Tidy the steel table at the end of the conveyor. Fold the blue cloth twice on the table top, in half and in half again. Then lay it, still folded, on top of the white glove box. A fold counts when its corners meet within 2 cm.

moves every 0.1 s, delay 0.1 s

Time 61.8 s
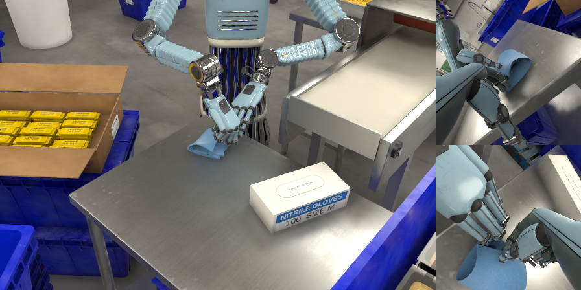C537 R504709531458586529571551451000t518575627i518595627m507568579r490565557l478562551e447651590 L521715552514598489562500578108t516477626i524345627m507345627r489344622l472344603e610657609

hold
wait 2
L500497501i502501501
L500494500501501500500
L499493498504502501500
L499494497507504502500
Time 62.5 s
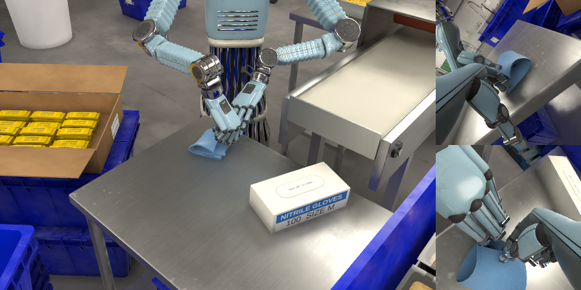C537 R504709531458586529571551452000t518575627i518595627m507568578r490565557l478562551e447651590 L521714553513599490562500578108t516477626i525346628m507345627r489344622l472344603e611656609

L499494496508504503500i501498499
L499495496509504504500
L499499496509506506500
Rt500515494 L499503496508506508500i501497498
R497498503t499511497i501490497m501499497r500500502l501500502 L499504498505504506500
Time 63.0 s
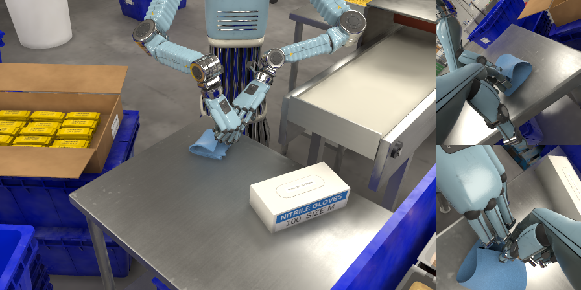C537 R504709531458586528571551452000t518575627i518595627m507568578r490565557l478562551e447651590 L521713551507600504569492572108t516477626i525347628m507345627r489344622l472344603e613647603

R494496507t499502500i500503500m500500501r500499508l501499504 L499504500i501496498
R492497507500499500500t499497501i498513501m500500503r500497510l501499509 L499504500500500501500
R490499505501498500500t498494501i498514500m500500502r500499510l501499505 L500504500
R490499502500498499500t498494501i498511500m501499502r500500506
R490500500500498500500t498498501i499503500r500500503l501500502 Li499501501
